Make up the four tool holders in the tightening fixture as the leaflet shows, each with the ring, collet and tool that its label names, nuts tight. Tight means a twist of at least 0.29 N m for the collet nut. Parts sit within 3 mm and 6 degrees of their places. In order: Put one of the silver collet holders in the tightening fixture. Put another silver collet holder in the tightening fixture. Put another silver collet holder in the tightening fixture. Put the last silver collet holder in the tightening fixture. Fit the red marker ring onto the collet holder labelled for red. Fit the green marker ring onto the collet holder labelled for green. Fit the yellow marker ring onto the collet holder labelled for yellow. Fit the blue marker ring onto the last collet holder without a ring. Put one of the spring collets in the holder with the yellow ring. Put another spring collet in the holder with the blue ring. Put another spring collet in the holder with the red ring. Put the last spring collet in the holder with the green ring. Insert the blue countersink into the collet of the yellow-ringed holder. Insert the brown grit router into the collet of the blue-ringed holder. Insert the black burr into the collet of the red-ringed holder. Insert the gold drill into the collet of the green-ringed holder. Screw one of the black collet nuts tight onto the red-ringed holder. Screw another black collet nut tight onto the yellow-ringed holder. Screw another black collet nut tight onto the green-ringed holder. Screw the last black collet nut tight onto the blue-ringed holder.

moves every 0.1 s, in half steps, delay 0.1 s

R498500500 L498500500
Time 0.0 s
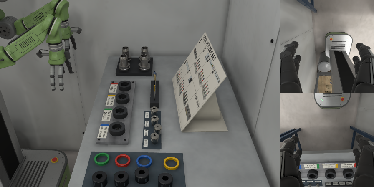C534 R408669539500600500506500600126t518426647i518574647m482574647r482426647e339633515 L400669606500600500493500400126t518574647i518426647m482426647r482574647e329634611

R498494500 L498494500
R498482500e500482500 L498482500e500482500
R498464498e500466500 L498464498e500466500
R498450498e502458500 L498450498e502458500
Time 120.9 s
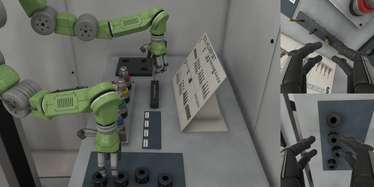C534 R473674414500600500505500600052t518466647i518534647m482534647r482466647e404630444 L516671559499600500447499585023t518520647i518480646m482480646r482520646e439614554

hold
hold
hold
L498514500
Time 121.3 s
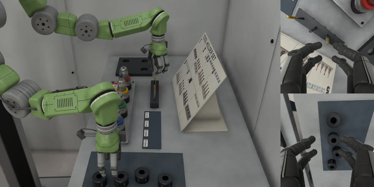C534 R473674414500600500505500600052t518466647i518534647m482534647r482466647e404630444 L516671559500600500447500585023t518520647i518480646m482480646r482520646e439614555

L498530500
L498540500
L498542500t500497500i500502500m500502500r500498500
L498540500t500495500i500504500m500505500r500496500
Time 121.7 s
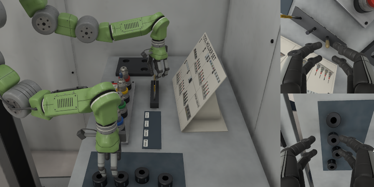C534 R473674414500600500505500600052t518466647i518534647m482534647r482466647e404630444 L517679559500600500447500585023t518519647i518481646m482480646r482519646e439617555

L498534500t500495500
L498522500t500495500i500504500m500505500r500496500
Lt500495500i500504500m500505500r500496500
L498500500t500495500i500504500m500505500r500496500
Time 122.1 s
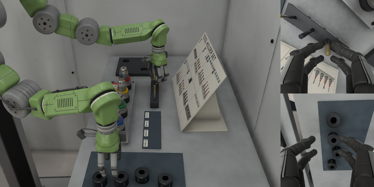C534 R473674414500600500505500600052t518466647i518534647m482534647r482466647e404630444 L517684559500600500447500585011t518512647i518485646m482486647r482515646e439619555

Lt500495500i500504500m500505500r500496500
Lt500497500i500501500m500505500r500496500
Lt500500499i500499500m500505500r500496500
Lm500505500r500496500
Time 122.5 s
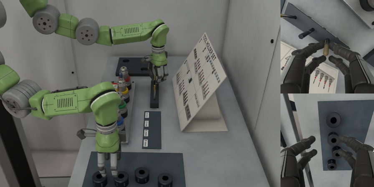C534 R473674414500600500505500600052t518466647i518534647m482534647r482466647e404630444 L517684559500600500447500585008t518510647i518486647m482491647r482511646e439619555

Lm500504500r500496500
Lr500496500
Lt500498499i500504498m500504498r500497498
Lt500493497i500511496m500511494r500491495
Lt500489495i500517493m500517491r500485492
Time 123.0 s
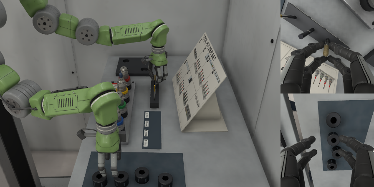C534 R473674414500600500505500600052t518466647i518534647m482534647r482466647e404630444 L517684559500600500447500585008t518510646i518486646m482495647r482508646e439619555

L498494500t500488495i500517493m500517491r500484492
L498478500
L498456500i500515494
L496426499
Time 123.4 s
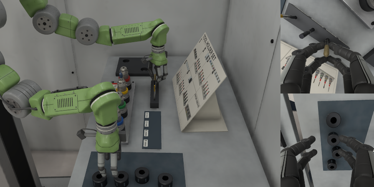C534 R473674414500600500505500600052t518466647i518534647m482534647r482466647e404630444 L517683559500600500447500585005t518509646i518488646m482496646r482507646e439619555

L493402495t500490495i500516493
L485390480
L477392461
L464408438
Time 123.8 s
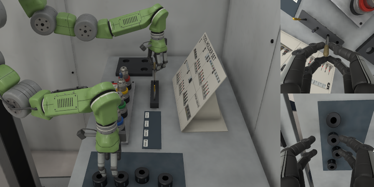C534 R473674414500600500505500600052t518466647i518534647m482534647r482466647e404630444 L515661557501600500447501585005t518509646i518488646m482496646r482507646e438611553

L453426420
L445448404
Re502502500 L442466397e462478461
Re502504500 L439484393e458478461
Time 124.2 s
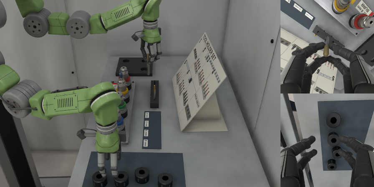C534 R473674414500600500505500600052t518466647i518534647m482534647r482466647e404630444 L507648542501600500447501585005t518509646i518488646m482496646r482507646e432608547

Re502504500 L439494393e461486463
L440502395e463498465
Re502502500 L440504395e467500466
L437506393e471502466
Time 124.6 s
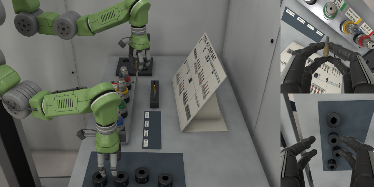C534 R473674414500600500505500600052t518466647i518534647m482534647r482466647e404630444 L495646519501600500447500585005t518509646i518488646m482496646r482507646e423606540

L438506395e475506465
L440504399
L445504406
L458504427
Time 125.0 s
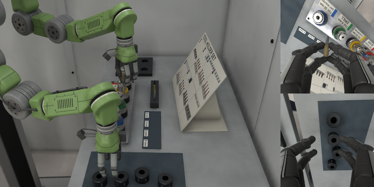C534 R473674414500600500505500600052t518466647i518534647m482534647r482466647e404631444 L481648494501600501447500585005t518509646i518488646m482496646r482507646e416608531

L469502450
L483500476
L493498493
hold
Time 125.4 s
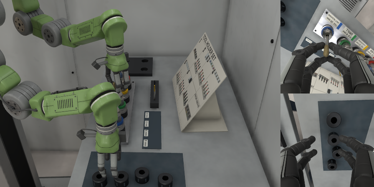C534 R473674414500600500505500600052t518466647i518534647m482534647r482466647e404631444 L476648485500600500447500585005t518509646i518488646m482496646r482507646e416609528

hold
hold
hold
L496506503
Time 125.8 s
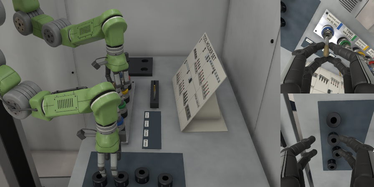C534 R473674414500600500505500600052t518466647i518534647m482534647r482466647e404631444 L476648485500600500447500585005t518509646i518488646m482496646r482507646e416609528

L497514504
L497518504
L496516503
L496512503
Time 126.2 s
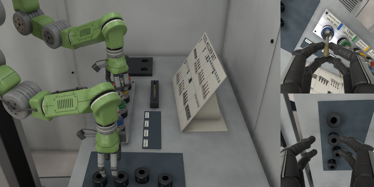C534 R473674414500600500505500600052t518466647i518534647m482534647r482466647e404631444 L475651485500600500447500585005t518509646i518488646m482496646r482507646e415610528

hold
hold
hold
L498512502
L498528502
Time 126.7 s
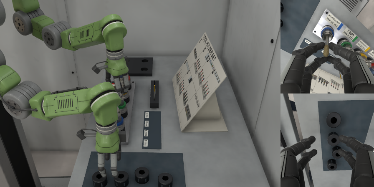C534 R473674414500600500505500600052t518466647i518534647m482534647r482466647e404631444 L475653485500600500447500585005t518509646i518488646m482496646r482507646e415612528

L498540502
L498544502
L498542502
L498536502t500492497i500512495m500512494r500488495
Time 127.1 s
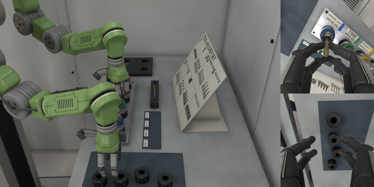C534 R473674414500600500505500600052t518466647i518534647m482534647r482466647e404631444 L475660485500600500447500585005t518509646i518488646m482496646r482507646e414616529

L498520502t500497499i500504498m500504498r500496498
L496508503t500501500i500499500m500499500r500501500
Lm500499500r500501500
Lt500502500i500498500m500498500r500502500
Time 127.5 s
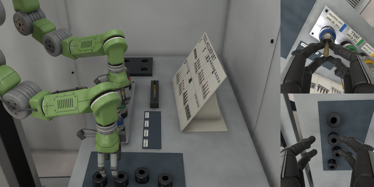C534 R473674414500600500505500600052t518466647i518534647m482534647r482466647e404631444 L475666485500600500447500585007t518510646i518487646m482495646r482508646e414619529

Lt500502500i500498500m500498500r500502500
Lt500506500i500494500m500493500r500507500
Lt500509500i500491500m500486500r500510500
Li500494500r500509500
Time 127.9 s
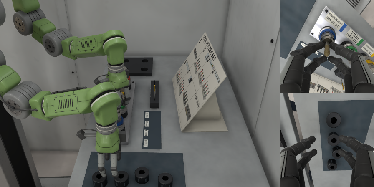C534 R473674414500600500505500600052t518466647i518534647m482534647r482466647e404631444 L475666485500600500447500585013t518513646i518484646m482492646r482511646e414619529

Li500498500r500506500
hold
L498496502
L498482502
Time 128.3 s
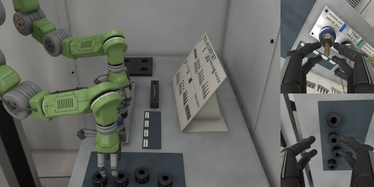C534 R473674414500600500505500600052t518466647i518534647m482534647r482466647e404631444 L475666485500600500447500585026t518521646i518479646m482480646r482520646e414619529

L498464502t500499500m500501500
L498446502t500498500i500503500m500503500r500498500
L498432502t500499500i500500501m500500501r500500501
L501436506t500498499i500503499m500503499r500497499
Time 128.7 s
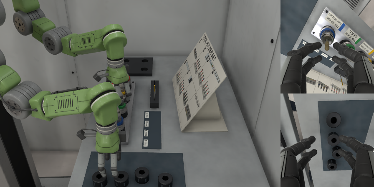C534 R473674414500600500505500600052t518466647i518534647m482534647r482466647e404631444 L475657485500600500447500585023t518519646i518480646m482481646r482520646e415614529

L506454513t500493498i500509497m500509497r500491497
L519478534t500500501i500501500m500501500r500499500
Re502502500 L533498554t500502501i500498501m500497501r500502501e511488519
L547518577m500495502
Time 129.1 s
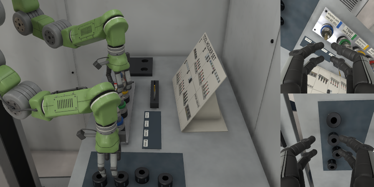C534 R473674414500600500505500600052t518466647i518534647m482534647r482466647e404631444 L477649488500600500447500585014t518515645i518485645m482486645r482515645e416610529

L555530592500502500500
L559536597
L561536597
L561536597
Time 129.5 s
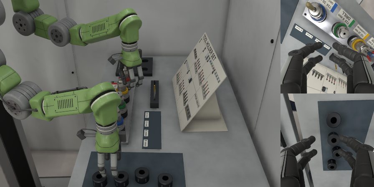C534 R473674414500600500505500600052t518466647i518534647m482534647r482466647e404631444 L489655506499600500448500585022t518519646i518481646m482481647r482518646e420611535

L560536599500502498500
L560536599
L562536599502502498500
L559534593
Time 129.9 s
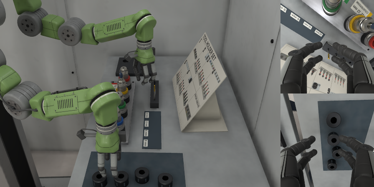C534 R473674414500600500505500600052t518466647i518534647m482534647r482466647e404631444 L504664529499600499449500586022t518519646i518481646m482481647r482519646e431613544

L552532584
L541524567
L529516549
L514506526
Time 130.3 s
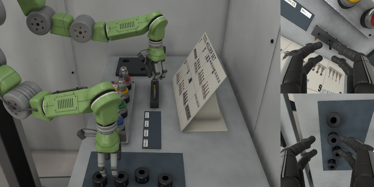C534 R473674414500600500505500600052t518466647i518534647m482534647r482466647e404631444 L514670544499600500449500586022t518519646i518481646m482481647r482519646e437613548

hold
L498498500
hold
hold
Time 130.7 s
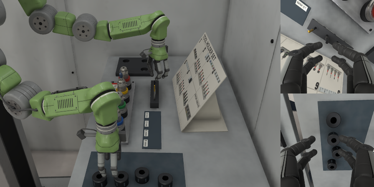C534 R473674414500600500505500600052t518466647i518534647m482534647r482466647e404631444 L516671547500600500449500586022t518519646i518481646m482481647r482519646e439612549

hold
L498514500
L498530500500496500500
L496540501
